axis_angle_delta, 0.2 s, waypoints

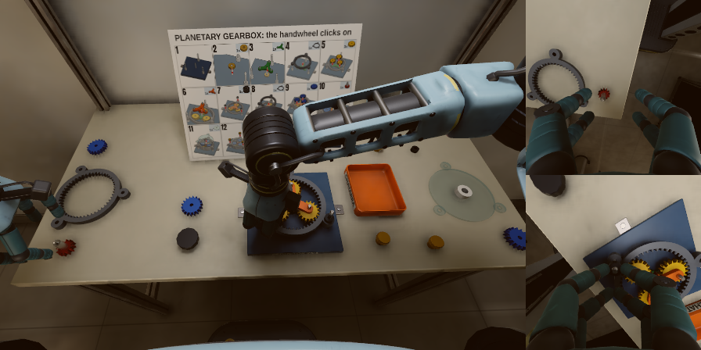R 334 -14 80, 0 0 -100, 87 -49 0, 12, tips 18 -12 131, 19 17 131, -19 7 128, -19 -6 128. L 291 367 134, 0 0 -100, -99 -17 0, 57, tips 18 36 131, 19 -37 131, -19 -36 131, -19 36 131. Base. Head -1 56. Camera 124 0 539, 56 -1 -83, -2 -100 0

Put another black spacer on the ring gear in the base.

right position: 0.0 0.0 -0.7; rotation: 0.53 -0.78 -0.34 0.1; gripper: 0.1; thumb: 0.0 0.7 -0.3; index: 0.0 -1.3 -0.5; middle: 0.0 -0.3 -0.1; ring: 0.0 0.3 -0.1
left position: 0.0 0.0 0.0; gripper: 5.6; thumb: 0.0 0.0 0.0; index: 0.0 0.0 0.0; middle: 0.0 0.0 0.0; ring: 0.0 0.0 0.0
base: 0.0 0.0 0.0
